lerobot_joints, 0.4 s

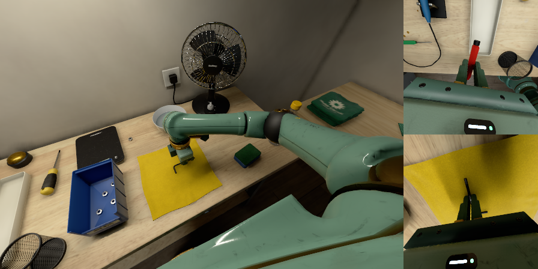R joints 59 26 -77 95 94 -109 10, 433 -103 17, 0 0 -100, -100 0 0, 5. L joints 52 90 -54 103 120 -100 36, 360 519 163, 0 0 -100, -14 -99 0, 15. Torso joints 406. Base. Head -25 50. Camera 114 -32 559, 58 -27 -77, -42 -91 0
{"right_j1.pos": 59.2, "right_j2.pos": 26.1, "right_j3.pos": -76.7, "right_j4.pos": 95.0, "right_j5.pos": 93.6, "right_j6.pos": -108.8, "right_j7.pos": 10.1, "right_grip.pos": 4, "left_j1.pos": 51.7, "left_j2.pos": 90.3, "left_j3.pos": -54.2, "left_j4.pos": 103.1, "left_j5.pos": 119.6, "left_j6.pos": -100.4, "left_j7.pos": 35.9, "left_grip.pos": 13, "t1.pos": 406.0, "forward.pos": 0.0, "left.pos": 0.0, "turn_left.pos": 0.0, "pan.pos": -25.0, "tilt.pos": 49.9}

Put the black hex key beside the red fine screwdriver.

{"right_j1.pos": 59.2, "right_j2.pos": 26.0, "right_j3.pos": -76.7, "right_j4.pos": 94.9, "right_j5.pos": 93.6, "right_j6.pos": -108.8, "right_j7.pos": 10.0, "right_grip.pos": 20, "left_j1.pos": 51.7, "left_j2.pos": 90.3, "left_j3.pos": -54.2, "left_j4.pos": 103.1, "left_j5.pos": 119.7, "left_j6.pos": -100.5, "left_j7.pos": 35.9, "left_grip.pos": 9, "t1.pos": 406.0, "forward.pos": 0.2, "left.pos": 0.0, "turn_left.pos": 0.0, "pan.pos": -25.0, "tilt.pos": 49.9}
